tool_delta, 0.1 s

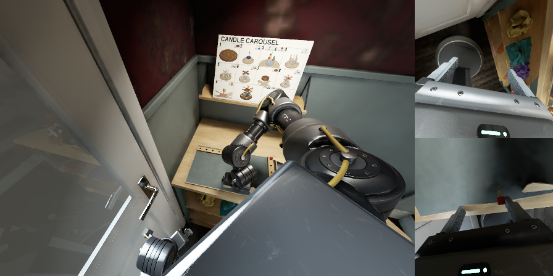R 123 683 327, -4 97 26, 97 10 -23, 88. L -110 688 91, 9 97 24, 72 -23 66, 110. Base. Head -38 47. Camera 748, 0 73 69, 100 0 0

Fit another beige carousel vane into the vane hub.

R502499497500500500498 L500500500 B500500500
